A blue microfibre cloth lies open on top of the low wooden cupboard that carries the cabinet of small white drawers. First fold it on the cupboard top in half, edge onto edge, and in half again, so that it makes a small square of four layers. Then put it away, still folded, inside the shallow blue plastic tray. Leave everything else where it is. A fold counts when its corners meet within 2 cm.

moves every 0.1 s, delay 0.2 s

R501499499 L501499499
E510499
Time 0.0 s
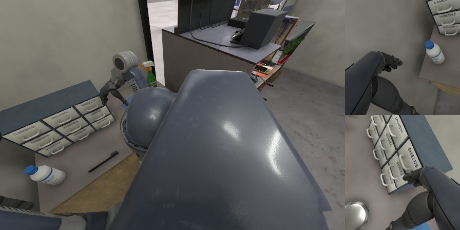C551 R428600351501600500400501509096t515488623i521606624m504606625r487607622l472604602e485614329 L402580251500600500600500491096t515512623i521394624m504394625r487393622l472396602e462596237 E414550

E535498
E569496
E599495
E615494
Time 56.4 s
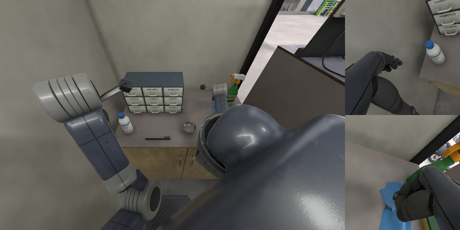C549 R577637405511598516552481583000t531555581i519539621m507543575r490540566l478539560e556620301 L440581307500600500570500428096t515512623i521394624m504394625r487393622l472396602e477596258 E455548

R499520505i495507501
R500512500t494491502i495509503
R500504498t494491502i494511504
R499500498t495489502i494512501
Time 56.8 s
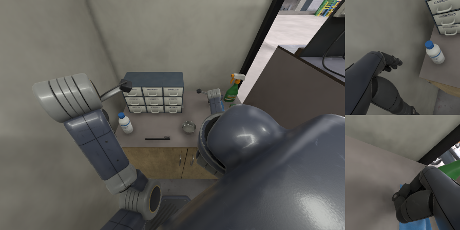C549 R576646409511598517552480583000t532553581i519537620m507543575r490540566l478539560e554621302 L440580307500600500570500428096t515512623i521394624m504394625r487393622l472396602e477596258 E455548

Rt494488503i494512500
R500499499t496490502i494513500
R503497501t498494500i496507500
R506492505501500500500t499498499i496507503
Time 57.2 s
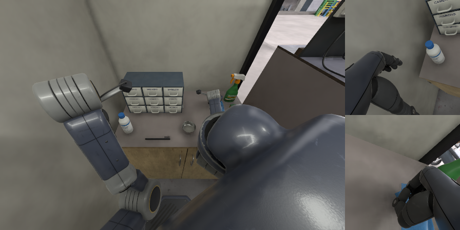C549 R576647409511598517552480583000t527543584i518548620m507543575r490540566l478539560e554621301 L440580307500600500570500428096t515512623i521394624m504394625r487393622l472396602e477596258 E455548

R506491505t498499498i497501502
Rt498501498i498499502
Rt498502499
Rt498502499i499497500
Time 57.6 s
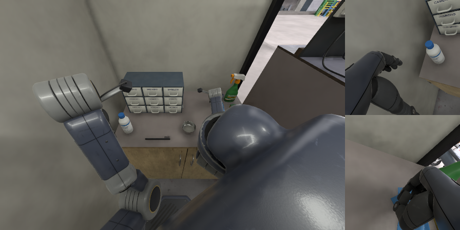C549 R578644411511598518552479583000t526541583i517552623m507543575r490540566l478539560e555620303 L440580307500600500570500428096t515512623i521394624m504394625r487393622l472396602e477596258 E455548

Rt497501499
R499502498t498501499i499500500
R499507498t498501499i499499500
R499507498i500498501
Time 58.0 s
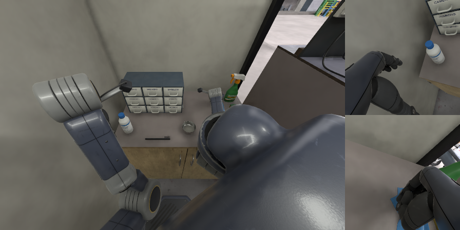C549 R578644411511598518552479583000t523543581i517549624m507543575r490540566l478539560e555620303 L440580307500600500570500428096t515512623i521394624m504394625r487393622l472396602e477596258 E455548

R499503498i500498501
Ri501497499
Ri500499500
hold
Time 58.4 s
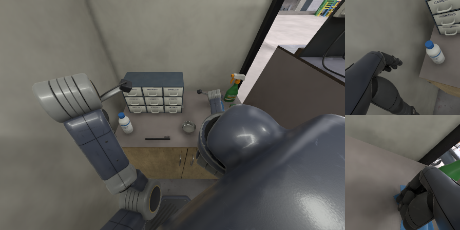C549 R577647411511598518552479583000t521544581i517548625m507543575r490540566l478539560e555620302 L440580307500600500570500428096t515512623i521394624m504394625r487393622l472396602e477596258 E455548

Ri500499500
Ri500501500
Ri500501500
R500500499i500501500
hold
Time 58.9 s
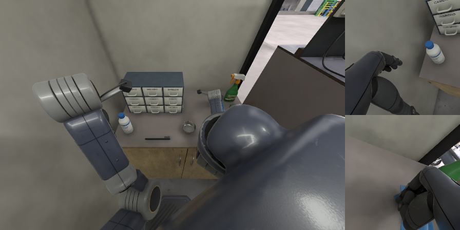C549 R577647411511598518552479583000t521544581i518546624m507543575r490540566l478539560e554620302 L440580307500600500570500428096t515512623i521394624m504394625r487393622l472396602e477596258 E455548

R501499500i500502501
R502499503i500502501
R503500505
R503500505i499502501
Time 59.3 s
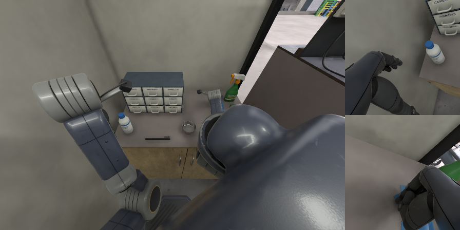C549 R578647411511598518552479583000t521544580i518546624m507543575r490540566l478539560e555620303 L440580307500600500570500428096t515512623i521394624m504394625r487393622l472396602e477596258 E455548

R503501505
R503501505
R503501505i499503501
R503502506
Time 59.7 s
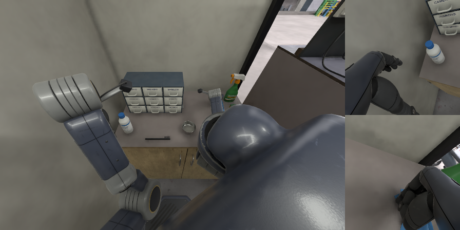C549 R579648414511598518552479583000t521544580i518546624m507543575r490540566l478539560e555619305 L440580307500600500570500428096t515512623i521394624m504394625r487393622l472396602e477596258 E455548

R504502506i499504501
R504502505
R503502503i499504501
R501501501
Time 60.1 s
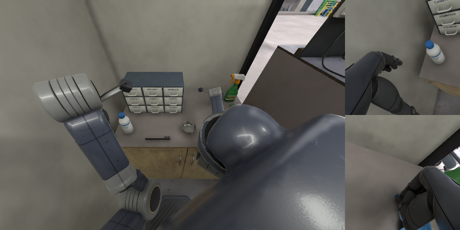C549 R581648418511598518552479583000t521544580i518546624m507543575r490540566l478539560e556616309 L440581307500600500570500428096t515512623i521394624m504394625r487393622l472396602e477596258 E455548

hold
hold
R500493498i499505502
R500487496i499506502
R500480489498501501500i499503501
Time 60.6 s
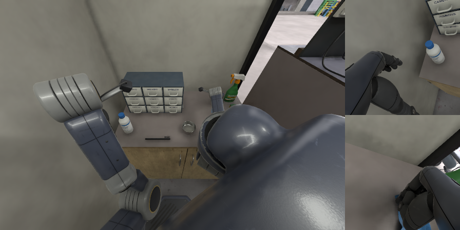C549 R581647418511598518552479583000t521544580i517546624m507543575r490540566l478539560e557616309 L440581307500600500570500428096t515512623i521394624m504394625r487393622l472396602e477596258 E455548

R500475480497502502500i500499500
R500474470495502503500i500497499
R500478463494503504500
R501485459494503504500
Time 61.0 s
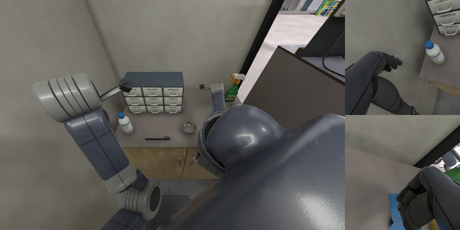C549 R581640413510598515554482582000t521544580i517550625m507543575r490540566l478539560e557616307 L440580307500600500570500428096t515512623i521394624m504394625r487393622l472396602e477596258 E455548

R502490458494503504500
R503494456495503503500e500509481
R504496458496502503500
R503498474497501502500
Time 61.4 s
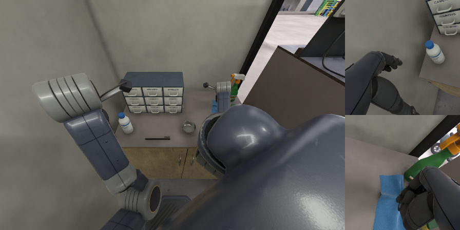C549 R581633394504600506559493581000t521544580i517548625m507543575r490540566l478539560e557621299 L440580307500600500570500428096t515512623i521394624m504394625r487393622l472396602e477596258 E455548

R501499490
R500500498
hold
hold
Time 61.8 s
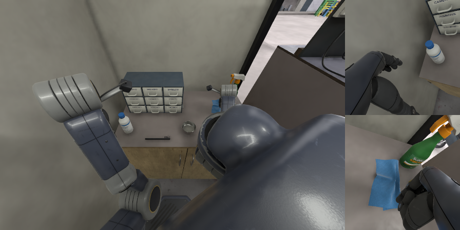C549 R582632385502600503560496580000t521544580i517548625m507543575r490540566l478539560e556623296 L440580307500600500570500428096t515512623i521394624m504394625r487393622l472396602e477596258 E455548

hold
R488511503505500497500
R476522508509500494500
R476524508508500494500
